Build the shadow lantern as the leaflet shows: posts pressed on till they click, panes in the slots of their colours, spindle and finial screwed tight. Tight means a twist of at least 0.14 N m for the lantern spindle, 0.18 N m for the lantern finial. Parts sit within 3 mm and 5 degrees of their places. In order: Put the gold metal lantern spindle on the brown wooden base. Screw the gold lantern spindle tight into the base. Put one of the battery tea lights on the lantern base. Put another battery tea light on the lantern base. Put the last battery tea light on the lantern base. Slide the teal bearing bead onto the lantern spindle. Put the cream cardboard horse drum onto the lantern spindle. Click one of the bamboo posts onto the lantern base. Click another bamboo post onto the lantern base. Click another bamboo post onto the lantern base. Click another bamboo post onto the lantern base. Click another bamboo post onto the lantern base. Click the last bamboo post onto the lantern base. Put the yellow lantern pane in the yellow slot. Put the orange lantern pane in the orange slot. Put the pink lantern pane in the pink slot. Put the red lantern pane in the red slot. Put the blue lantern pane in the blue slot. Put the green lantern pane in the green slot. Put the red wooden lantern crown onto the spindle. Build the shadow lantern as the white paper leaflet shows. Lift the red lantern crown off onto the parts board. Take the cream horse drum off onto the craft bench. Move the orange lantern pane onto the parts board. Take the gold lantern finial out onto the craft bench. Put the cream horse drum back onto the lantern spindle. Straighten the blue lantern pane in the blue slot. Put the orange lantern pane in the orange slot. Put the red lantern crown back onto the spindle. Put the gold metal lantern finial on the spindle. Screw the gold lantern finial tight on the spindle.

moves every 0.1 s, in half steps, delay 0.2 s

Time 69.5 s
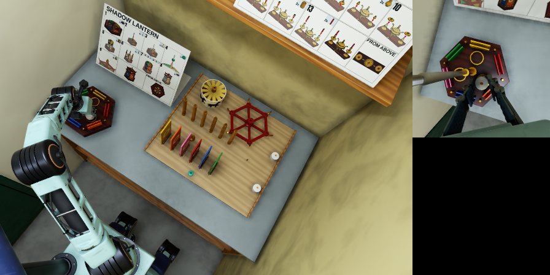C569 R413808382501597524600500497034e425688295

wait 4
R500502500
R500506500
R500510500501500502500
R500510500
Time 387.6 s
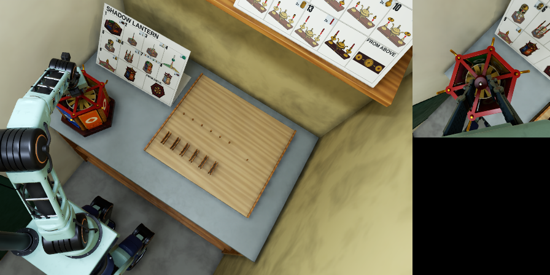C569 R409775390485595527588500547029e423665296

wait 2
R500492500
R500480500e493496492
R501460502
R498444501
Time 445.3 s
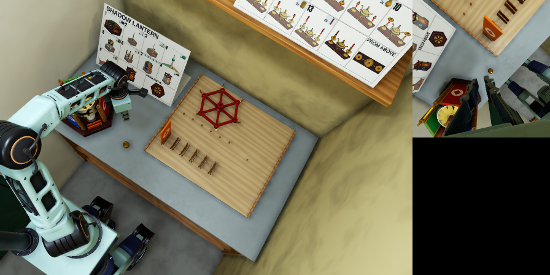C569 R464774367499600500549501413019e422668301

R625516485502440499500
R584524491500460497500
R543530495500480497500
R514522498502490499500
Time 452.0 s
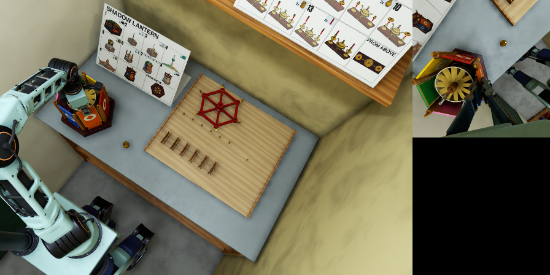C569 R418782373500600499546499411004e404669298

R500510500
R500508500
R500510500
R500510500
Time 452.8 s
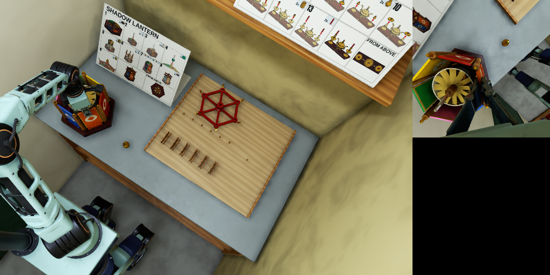C569 R418786373500600500546500411004e403670300

R500508500
hold
hold
R500500500
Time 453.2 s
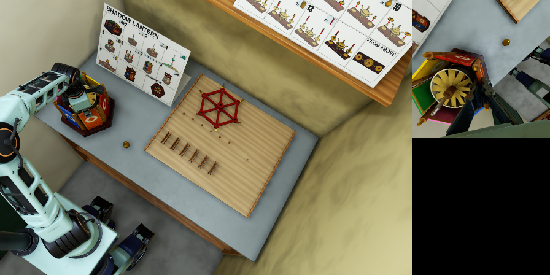C569 R418788373500600501546501411004e403671300

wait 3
R500500500500500500514
R500500500500500500503
R500500500500500500508
hold
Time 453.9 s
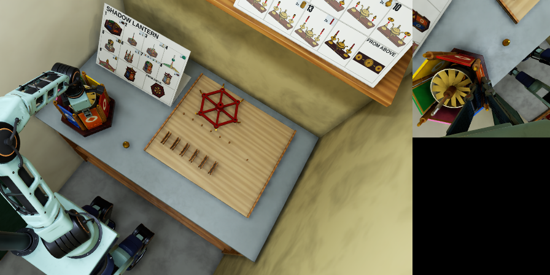C569 R418788373500600501546501411008e403671300

hold
hold
hold
hold
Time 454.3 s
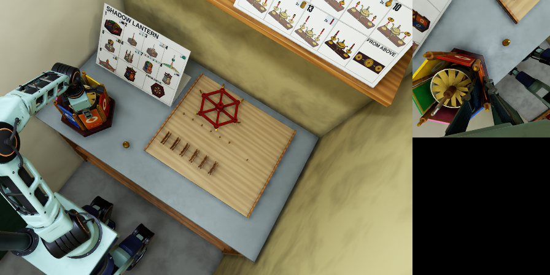C569 R418788373500600501546501411014e403671300

hold
hold
R500470500
R500438500
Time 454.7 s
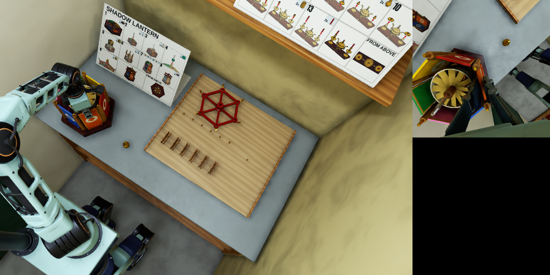C569 R418788373500600501546501411014e403671300

R511418501
R526414506499500498532
R550440512500500497500
R572472517502500496500
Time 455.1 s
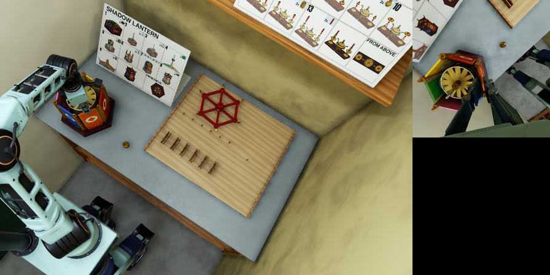C569 R421771374500600501546501411015e407666294

R595504521502500493500
R613526524502500493500
R620538526502500493500
R623542526503500492500e523530557
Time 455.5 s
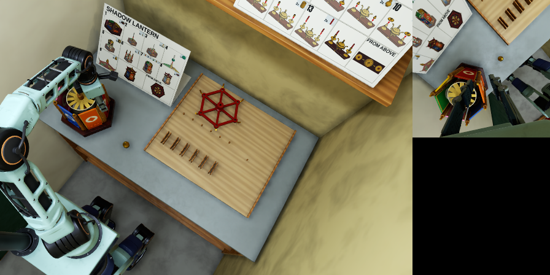C569 R441770378504600502546500411046e412668300

R623542526506500492500e527532556
R620540526506500492500
R620538526505500490500
R621540528505500490500
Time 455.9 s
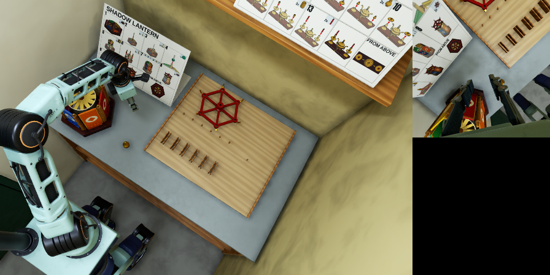C569 R468779384509599505546500411046e419675312

R621540528506500492500
R625540529506500492500
R623540529506500492500
R621542528506500492500
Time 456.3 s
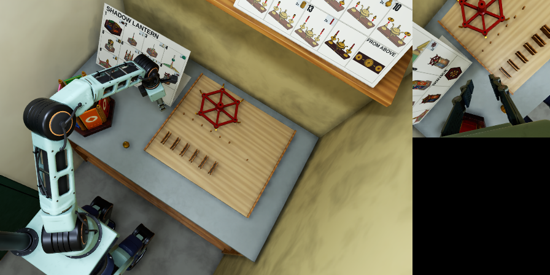C569 R495788390515599507546500411046e432685324

R621540528505500490500
R618538528505500490500
R623540529506498492500
R625542529506498492500
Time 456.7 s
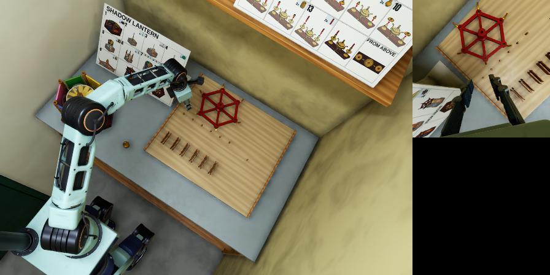C569 R522797396520597509546499411046e449700332

R623542529506500492500
R611538528506500492500
R588528522506500492500
R558518516
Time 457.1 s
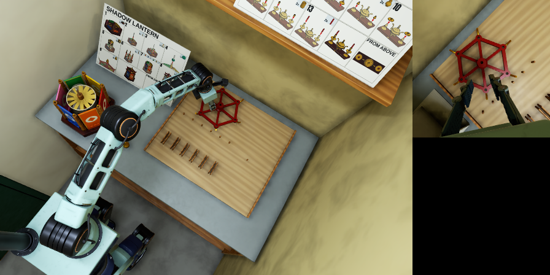C569 R548806402525596512546499411046e469721333

R528508511
R508502506
hold
R500500503
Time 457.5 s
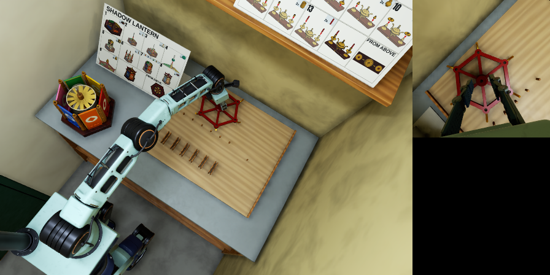C569 R556808404527595514546500411046e477731331

hold
hold
hold
R500520500502498499500
R502538499
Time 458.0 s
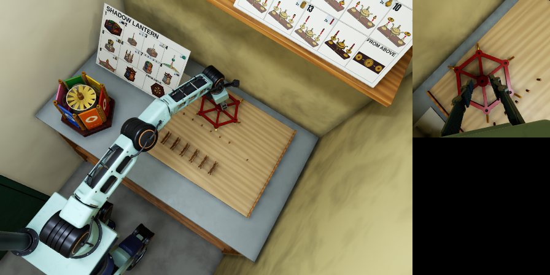C569 R556808404527595514546500411046e477731331

R500544500
R500538500
R500522500
hold
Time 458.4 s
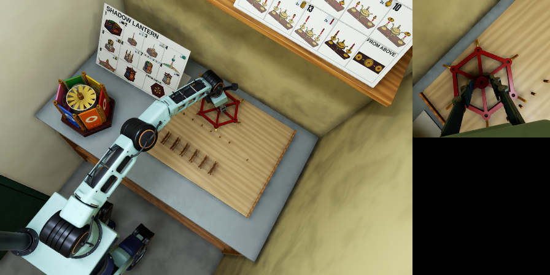C569 R556817404528595515547500412046e477734332

hold
R500500500500500500460
R500502500500500500460
R500500500500500500460
R500500500500500500460
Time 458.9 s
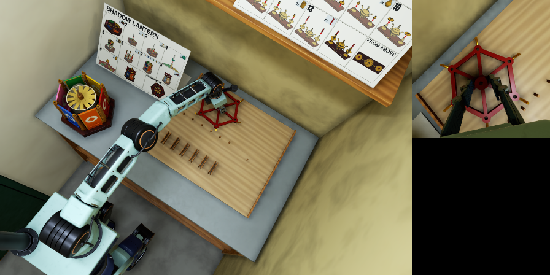C569 R556818404528595515547500412044e477734332

hold
hold
hold
hold
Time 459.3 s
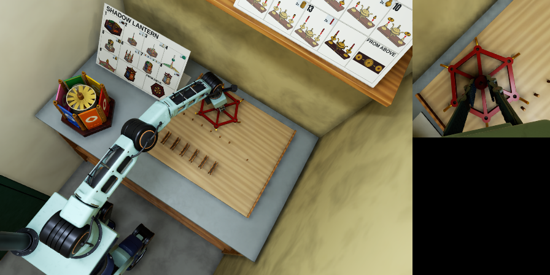C569 R556818404527595515547500412029e477734332

R500470500
R500434500
R496400498
R489386496
R470392489e460422503
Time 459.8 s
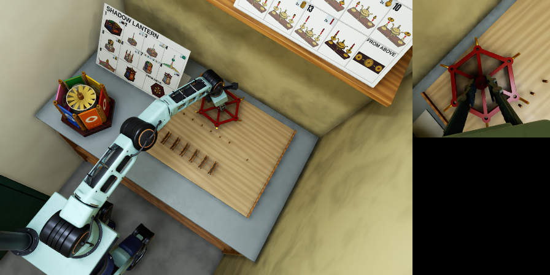C569 R556808404528595515547500412029e476727331

R447410482498498501500
R424432476
R405450469497498500500
R389462463
